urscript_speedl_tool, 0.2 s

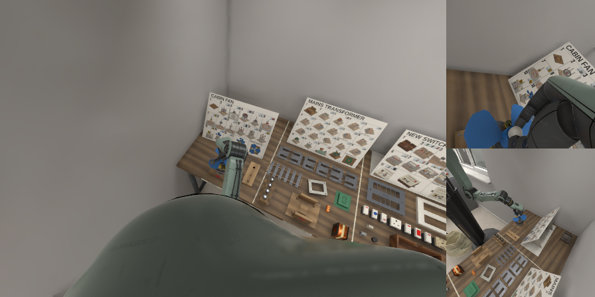R -3 840 494, 0 100 1, -30 -1 96, 5, tips 20 40 148, 22 73 150, 8 54 75, -14 52 68. Base. Head -17 57. Camera 1001, 0 84 54, 100 0 0

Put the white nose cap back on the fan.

speedl(in_tool([-0.001, 0.003, -0.032, 0.00, 0.00, 0.00]), a=5)
rq_move(255)
set_thumb([0.000, 0.000, 0.000])
set_index([0.000, 0.000, 0.000])
set_middle([0.000, 0.000, 0.000])
set_ring([0.000, 0.000, 0.000])
set_base([0.000, 0.000, 0.00])
set_head([0.00, 0.00])
